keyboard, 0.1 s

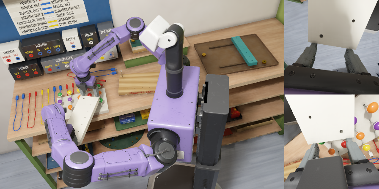R -373 1020 983, 1 100 2, -98 0 22, 67. L -438 1021 683, 0 100 -2, 98 0 -21, 67. Base. Camera 1159, -7 73 68, 100 9 0

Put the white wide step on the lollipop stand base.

R> x1 L> x1 B -1 0 -3.1
